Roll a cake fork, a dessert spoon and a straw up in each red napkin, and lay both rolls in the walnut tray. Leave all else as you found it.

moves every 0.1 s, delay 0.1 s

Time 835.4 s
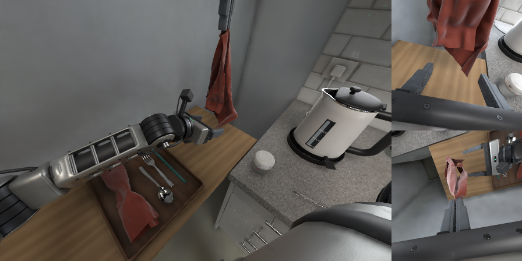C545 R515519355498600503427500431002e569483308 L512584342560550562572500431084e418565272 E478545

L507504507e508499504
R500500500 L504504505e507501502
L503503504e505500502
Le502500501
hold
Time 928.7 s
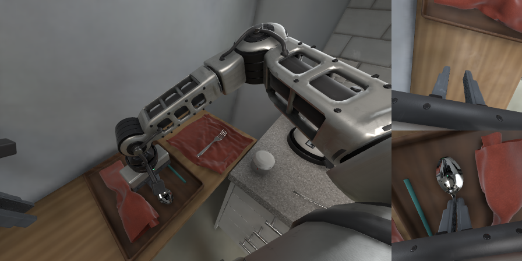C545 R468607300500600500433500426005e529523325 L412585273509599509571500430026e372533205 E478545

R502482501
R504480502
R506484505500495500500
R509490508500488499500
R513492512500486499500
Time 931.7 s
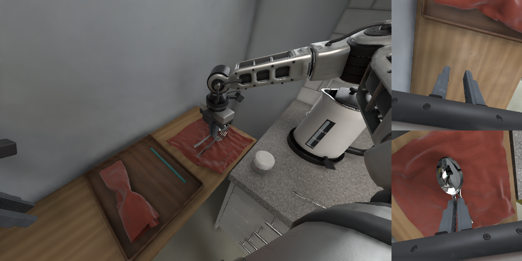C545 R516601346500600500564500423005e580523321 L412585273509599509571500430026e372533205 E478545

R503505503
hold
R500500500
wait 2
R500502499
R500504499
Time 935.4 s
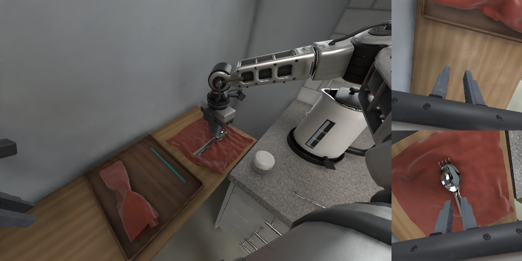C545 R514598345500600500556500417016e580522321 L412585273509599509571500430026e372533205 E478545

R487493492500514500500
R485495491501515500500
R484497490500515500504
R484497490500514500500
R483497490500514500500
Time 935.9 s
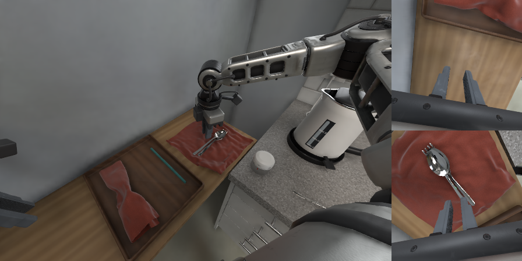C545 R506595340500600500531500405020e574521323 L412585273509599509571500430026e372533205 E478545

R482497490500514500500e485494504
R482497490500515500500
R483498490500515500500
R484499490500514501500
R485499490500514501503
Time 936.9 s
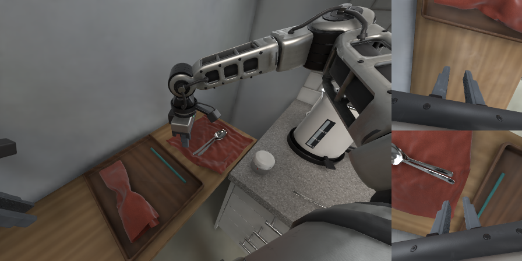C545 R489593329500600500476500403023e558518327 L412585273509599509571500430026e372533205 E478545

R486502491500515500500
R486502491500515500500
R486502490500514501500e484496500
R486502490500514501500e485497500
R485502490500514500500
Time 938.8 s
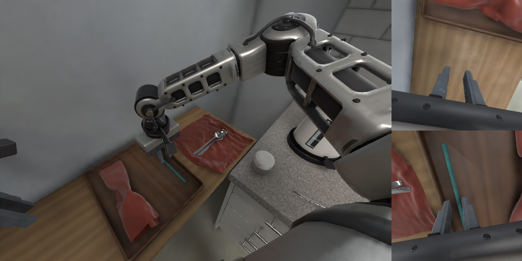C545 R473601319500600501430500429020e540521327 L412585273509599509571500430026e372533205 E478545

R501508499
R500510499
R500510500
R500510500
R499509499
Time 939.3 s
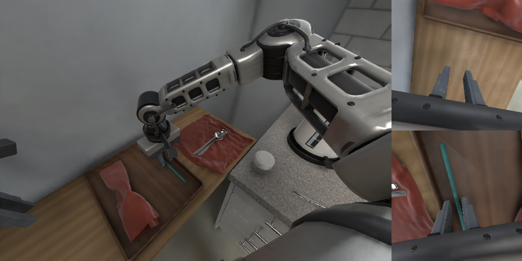C545 R474606319500600501430501429020e539523327 L412585273509599509571500430026e372533205 E478545

R499506499499500501500
R500504500
R501502501500500500500
hold
hold
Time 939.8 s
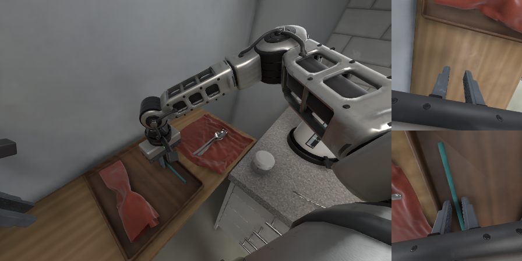C545 R473608319500600500430500429020e539525328 L412585273509599509571500430026e372533205 E478545

R500500500500500500495
hold
hold
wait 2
R500500500500500500495
hold
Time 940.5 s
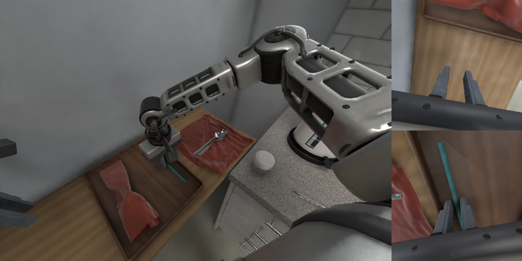C545 R473608319500600500430500429010e539525328 L412585273509599509571500430026e372533205 E478545

R500500500500500500497
hold
R500500500500500500497
hold
hold
R500494499
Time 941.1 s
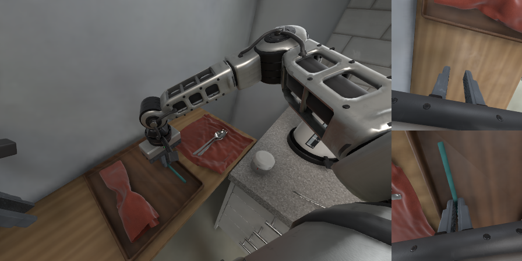C545 R473608319500600500430500429006e539525328 L412585273509599509571500430026e372533205 E478545

R500487499
R500480500
R500478501500499500500
R502483503500495499500
R505489504500490499500
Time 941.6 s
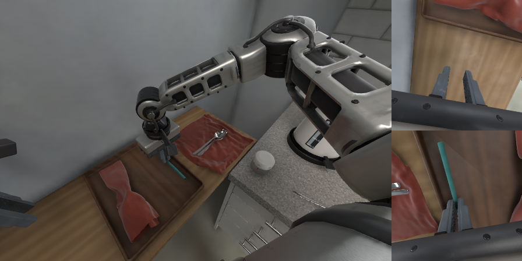C545 R473600319500600500431500427006e541520327 L412585273509599509571500430026e372533205 E478545

R509493507500487500500
R513494508500485500500
R517495510500485500500e518494500
R519496511500485500500
R520496511500486500500
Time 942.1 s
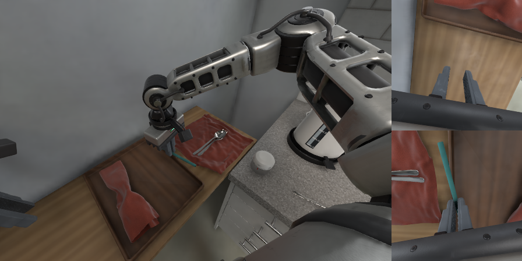C545 R480596323500600500452500412006e550518327 L412585273509599509571500430026e372533205 E478545

R519497510500486500500
R517498509500485500500
R516500508500485500500
R515501507500486500500
R515501506500486499500
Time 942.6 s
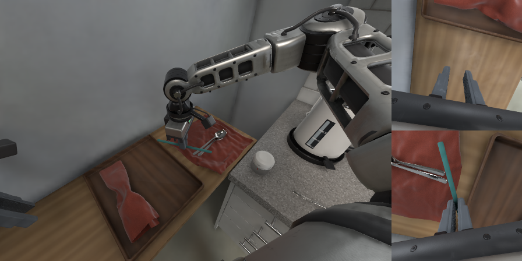C545 R490595328500600500478500402006e560518327 L412585273509599509571500430026e372533205 E478545

R515501506500486499500
R514500506500485500500
R514501506500485500500
R513501506500486500500
R513502506500486500500
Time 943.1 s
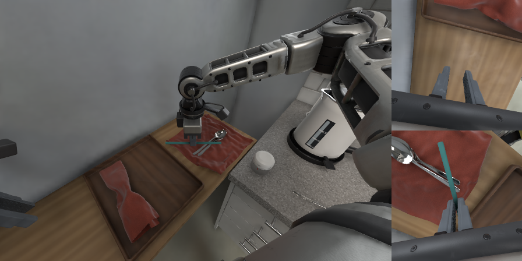C545 R498596332500600500506500400006e567519325 L412585273509599509571500430026e372533205 E478545

R513502506500485500500
R513501506500485500500
R514501505500486500500
R514502505500486500500
R514503505500486500500e510499496
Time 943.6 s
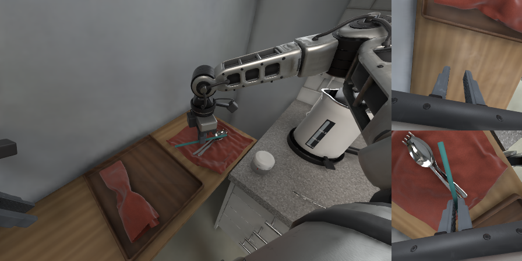C545 R505597335500600500533500406006e574521323 L412585273509599509571500430026e372533205 E478545

R515503506500485500500
R514502506500485500500
R514503505500486499500
R514505505500486499500
R513510504500487500500
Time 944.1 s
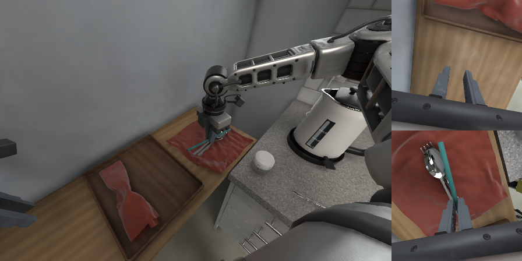C545 R513598338500600500558500418006e580521321 L412585273509599509571500430026e372533205 E478545

R512514504500488500500
R509512503500491500500
R507508502500494500500
R504505500
hold
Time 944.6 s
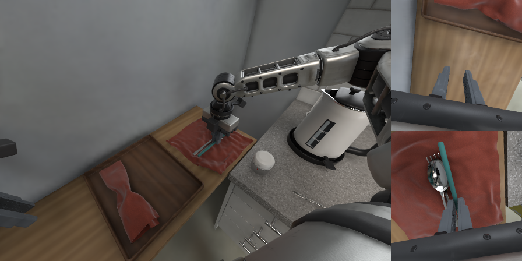C545 R518604339500600500571500430006e583524320 L412585273509599509571500430026e372533205 E478545

hold
hold
R500501500
R500502500
R500504500
R500506500500501500500
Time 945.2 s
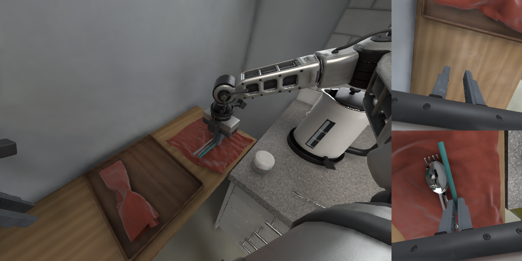C545 R518605339500600500571500430006e583525320 L412585273509599509571500430026e372533205 E478545

R500507500
R500507500500501500500
R500506500
R500504500500501500500
hold
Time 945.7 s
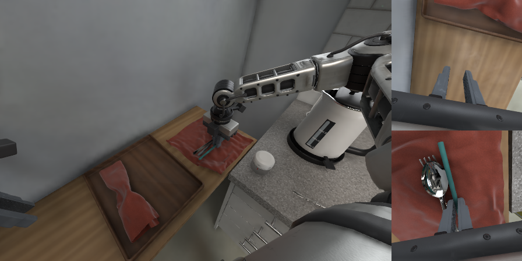C545 R518608339500600500570500428006e582526321 L412585273509599509571500430026e372533205 E478545

hold
hold
hold
R500500500500500501506
hold
R500500500500500500500
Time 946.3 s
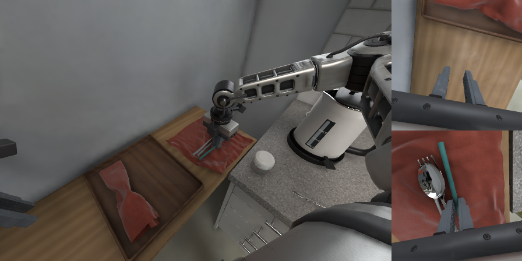C545 R518608339499600500570500428012e583526320 L412585273509599509571500430026e372533205 E478545

hold
hold
hold
R501495500 L505500503
R501490499 L510500507
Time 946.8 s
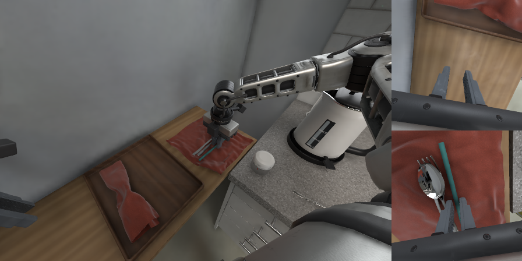C545 R518607339500600500570500428012e583526320 L413585274509599509571500430026e372533206 E478545

R501484500 L517500511
R501481501500500500505 L524501515
R504484501499499501500 L530501518
R508489501498499502500 L532501519
R516492504498499502500e514496491 L533501518
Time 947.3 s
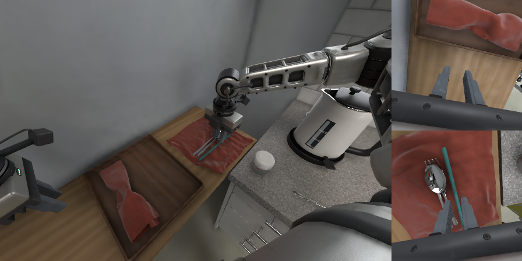C545 R520599339498600499570500429017e587523318 L426586282509599509571500430026e373536224 E478545

R523494507497499502500 L533502517
R527495508497499503500 L534504517
R529497508497499503505 L534505517500500500503e515502540
R528500507497499503500 L534504516
R525504506497500502500 L534502514500500500496
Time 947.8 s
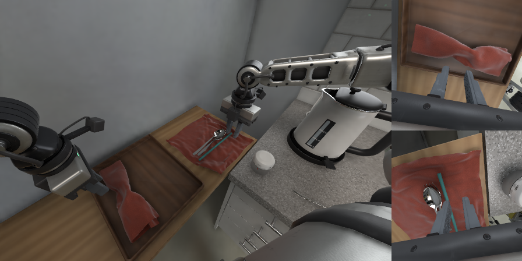C545 R534597343493600493572500430022e598524310 L445587291508599509571500430029e380538246 E478545

R524506505497500502500 L533503514
R523507504498500502500 L533503515500500500495
R521508504498500502500 L534503514
R518510503498500502500 L535502513
R514509502 L535502513
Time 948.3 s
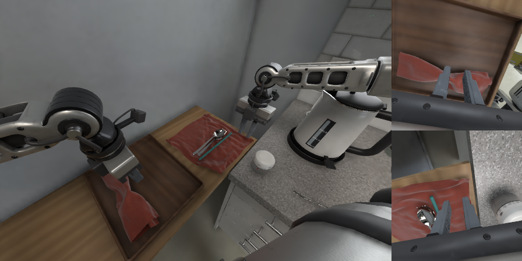C545 R546601346489599489571500430022e604527305 L463589299508599508571500430024e394539264 E478545

R510506501499500501500 L535502513
L536502512
L536502512
L536503511
R500500500 L535504510501500499503
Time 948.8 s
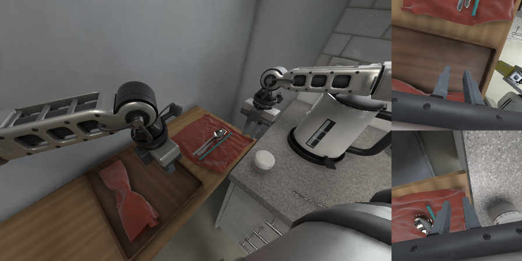C545 R549602346488598488571500430022e605528304 L483590306508599508571500430024e411540277 E478545

L536505510
L537505509500500500496
L537506508
L535508509
L533511510
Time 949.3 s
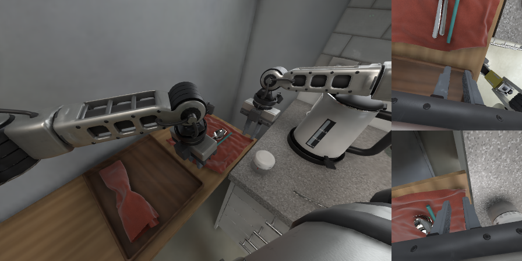C545 R549602346488599488571500430022e605528304 L503593311508599508571500430023e430542284 E478545

L531513509
L528515508
L524516507
L517514505
L510509503
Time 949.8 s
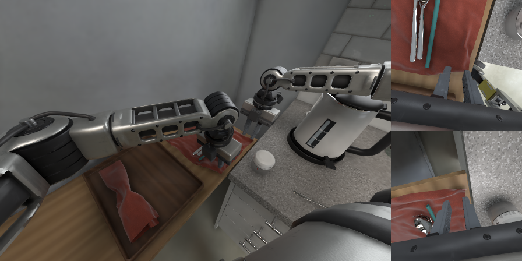C545 R549602346488599488571500430022e605528304 L517601315508599508571500430023e445545285 E478545

L505505501
hold
L500500500
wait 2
R500502501e498497502 L500501499
R500504501501500499500 L499503498501500501500
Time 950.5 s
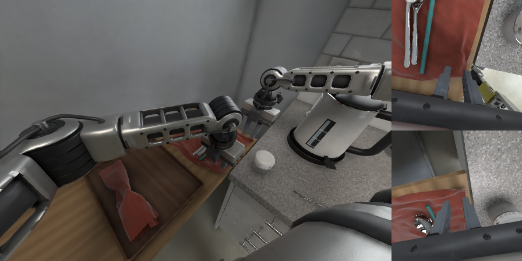C545 R549603346488599488571500430022e604528304 L518603315508599509571500430023e446546285 E478545

R501506501502500498500 L498505497502499503500
R502508501502500498500 L499507497501499503500
R501509501 L500508498501500502500
R499509501 L499509498
R499506501 L499507499
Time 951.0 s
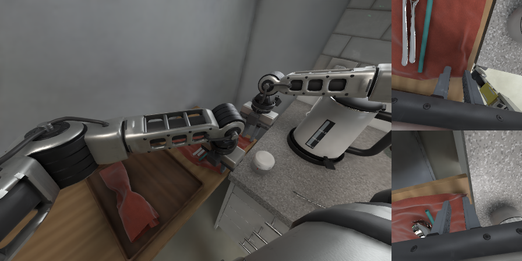C545 R549607347490599490571500430022e603529305 L517607314504599511572504430023e447547285 E478545

R499504500 L499505500
R500503500500500500497
R500501500500500500509
hold
hold
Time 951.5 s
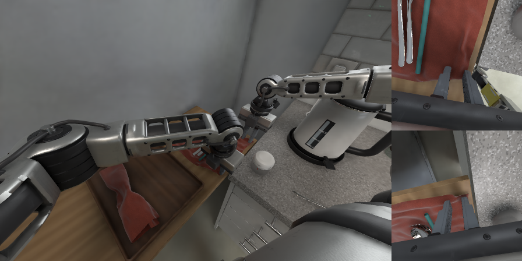C545 R549609347490599490572500430021e603529305 L517608314504599511572504430023e447548285 E478545

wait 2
R500501500 L500501500
R500502500 L500502500
R500503500 L500503500
R500503500 L500503500
R500503499 L500503500
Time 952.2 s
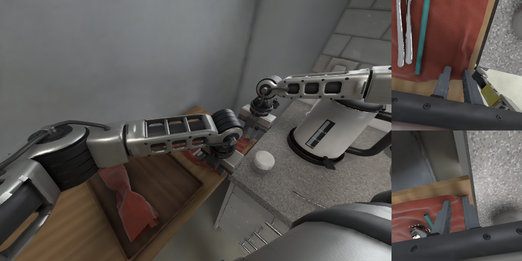C545 R549609347490599490572500430021e603529306 L517609314505599511572504430023e447548284 E478545

R500503499 L500503500
R499504500500500500497 L500503501500500500495
L500504501
R499504500500500500497 L499503501500500501497
R499503501 L498503502
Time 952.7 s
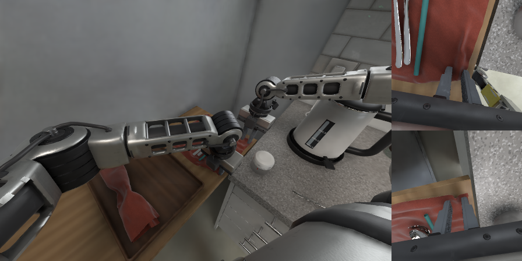C545 R549610347490599491572500430016e603529306 L517610314505599511572504430016e447548285 E478545

R499503501499500500497 L498503503500500500497
R499503501
R499503501500500501497 L498503502500500501497
R499503501 L497503502
R499503501500500500497 L497503502500499500497
